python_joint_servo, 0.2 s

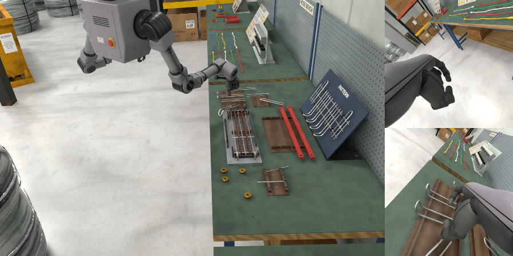R joints 19 -3 75 17 -63 -35, 574 -192 61, 0 0 -100, 85 52 0, 22, tips 15 21 108, 23 72 109, 5 43 74, -11 40 66, -27 37 59. L joints -11 34 119 8 -77 46, 420 439 192, 0 0 -100, -86 -50 0, 2, tips 15 -34 108, 22 -59 109, 5 -43 74, -11 -40 66, -27 -38 60. Torso joints 637. Base. Camera -871 -1316 955, 60 61 -52, 68 -73 -7
right.servo_j([0.331, -0.053, 1.314, 0.296, -1.097, -0.605])
right.gripper.move(0.022)
right.move_thumb(0.015, 0.021, 0.108)
right.move_index(0.023, 0.072, 0.109)
right.move_middle(0.005, 0.043, 0.074)
right.move_ring(-0.011, 0.040, 0.066)
right.move_little(-0.027, 0.037, 0.059)
left.servo_j([-0.197, 0.590, 2.085, 0.133, -1.350, 0.808])
left.gripper.move(0.002)
left.move_thumb(0.015, -0.034, 0.108)
left.move_index(0.022, -0.059, 0.109)
left.move_middle(0.005, -0.043, 0.074)
left.move_ring(-0.011, -0.040, 0.066)
left.move_little(-0.027, -0.038, 0.060)
torso.move(0.637)
base.move(0.000, 0.000, 0.000)

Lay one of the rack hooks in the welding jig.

right.servo_j([0.330, -0.052, 1.288, 0.300, -1.070, -0.614])
right.move_middle(0.005, 0.044, 0.074)
right.move_ring(-0.012, 0.040, 0.066)
right.move_little(-0.027, 0.037, 0.060)
left.servo_j([-0.197, 0.591, 2.085, 0.134, -1.350, 0.809])
left.move_ring(-0.011, -0.041, 0.065)
